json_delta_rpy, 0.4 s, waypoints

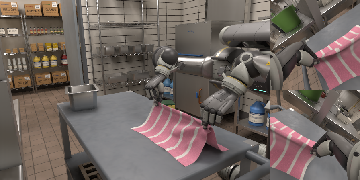R 624 -199 949, 0 21 -98, 100 -2 0, 0, tips 13 31 105, 14 42 105, 5 38 53, -9 36 47, -18 35 43. L 629 56 950, 0 -21 -98, -100 3 0, 0, tips 13 -32 105, 14 -44 106, 5 -38 53, -8 -35 48, -18 -35 43. Camera 1069 449 1201, -46 -85 -24, -87 48 -4

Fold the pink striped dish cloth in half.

{"right": {"position": {"x": -11.4, "y": 0.5, "z": 60.9}, "rotation": {"roll": 0.0, "pitch": 0.2, "yaw": 0.0}, "thumb": {"thumb_x": 1.1, "thumb_y": 18.1, "thumb_z": -6.9}, "index": {"index_x": 2.9, "index_y": -15.5, "index_z": -6.8}, "middle": {"middle_x": 0.0, "middle_y": 0.0, "middle_z": -0.1}, "ring": {"ring_x": -0.4, "ring_y": 0.3, "ring_z": -0.4}, "little": {"little_x": 0.5, "little_y": -0.8, "little_z": 0.5}}, "left": {"position": {"x": -11.4, "y": 0.8, "z": 60.4}, "rotation": {"roll": 0.1, "pitch": 0.2, "yaw": 0.0}, "thumb": {"thumb_x": 1.2, "thumb_y": -16.8, "thumb_z": -6.2}, "index": {"index_x": 3.2, "index_y": 15.9, "index_z": -6.8}, "middle": {"middle_x": 0.0, "middle_y": 0.0, "middle_z": -0.1}, "ring": {"ring_x": -1.0, "ring_y": -1.5, "ring_z": -1.5}, "little": {"little_x": 0.0, "little_y": -0.9, "little_z": -0.8}}}
